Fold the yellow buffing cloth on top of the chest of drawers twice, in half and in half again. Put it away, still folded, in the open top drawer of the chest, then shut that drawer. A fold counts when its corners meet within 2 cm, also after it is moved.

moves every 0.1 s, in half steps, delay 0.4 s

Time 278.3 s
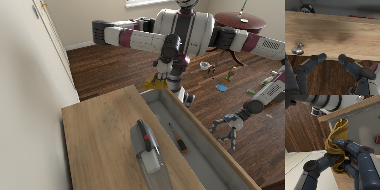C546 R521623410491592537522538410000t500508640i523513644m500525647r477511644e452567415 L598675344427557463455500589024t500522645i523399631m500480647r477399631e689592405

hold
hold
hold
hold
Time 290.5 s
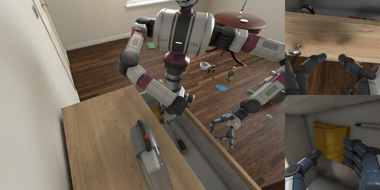C546 R527673381483589542538546419045t500468645i523530647m500530646r477531647e476598402 L595676345427557461452500588024t500522645i523399631m500480647r477399631e689595405

R462422542480532497500e424446553 L471500515498496502500
R454428542484538499500e425454559 L473504513500496502500
R446434544490544502500 L476502507498496502500
R438442545492548502500 L482502501
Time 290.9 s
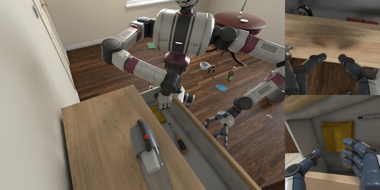C546 R522653389494596527523527407045t500468645i523530647m500530646r477531647e454582411 L588676350429556457449500586024t500522645i523399631m500480647r477399631e688601406

R434448545492550502500e431468581 L484502497500498500500
R434452543492548502500e434476583 L480500491
R436456539492546502500e444484584 L475500487t500503501
R449464532494538502500 L471500483t500504502
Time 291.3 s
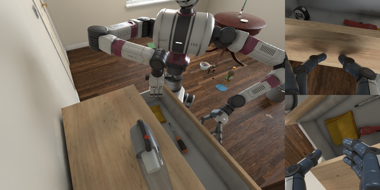C546 R513640397499599517499517401045t500468645i523530647m500530646r477531647e442574421 L583677352429555455447501585024t500522645i523399631m500480647r477399631e687604405

R461476524496526502500 L467500481t500505502
R478488511498514502500 L463500478
L457500476t500506503
L451500474t500507503
